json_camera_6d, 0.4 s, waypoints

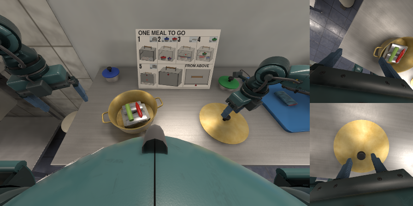R 320 40 471, 0 61 79, 93 -28 22, 56. L -298 -2 374, 0 62 79, 94 -28 22, 110. Base. Head 0 52. Camera 474, 0 -62 -79
{"right": {"position": [0.320, 0.040, 0.471], "rotation": [-0.358, -0.737, 0.574, 0.934, -0.282, 0.220], "gripper": 0.056}, "left": {"position": [-0.298, -0.002, 0.374], "rotation": [-0.352, -0.737, 0.577, 0.936, -0.279, 0.215], "gripper": 0.110}, "base": [0.000, 0.000, 0.000], "head": [-0.001, 0.907]}

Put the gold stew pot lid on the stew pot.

{"right": {"position": [0.321, 0.067, 0.500], "rotation": [-0.358, -0.734, 0.577, 0.934, -0.281, 0.222], "gripper": 0.056}, "left": {"position": [-0.298, -0.002, 0.374], "rotation": [-0.352, -0.737, 0.577, 0.936, -0.279, 0.215], "gripper": 0.110}, "base": [0.000, 0.000, 0.000], "head": [-0.001, 0.906]}
